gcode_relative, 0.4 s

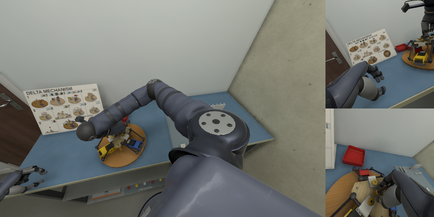R 492 -196 122, 11 0 -99, 6 -100 1, 3, tips 9 34 124, 16 59 125, 7 45 63, -10 43 56, -22 42 51. L 611 144 101, -1 -47 -88, -68 65 -34, 16, tips 15 -31 124, 24 -62 125, 6 -63 125, -10 -40 66, -21 -39 59. Base. Head -55 46. Camera 96 -66 663, 40 -58 -72, -82 -57 0

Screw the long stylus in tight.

T1 G91 G1 X0.3 Y0.2 Z0.4 A0.0 B0.0 C0.0 S5.7
T1 M100 (thumb) 0.2 -1.6 0.1
T1 M100 (index) -0.2 0.4 -0.9
T2 G91 G1 X0.0 Y0.0 Z0.0 A0.0 B0.0 C0.0 S16.7
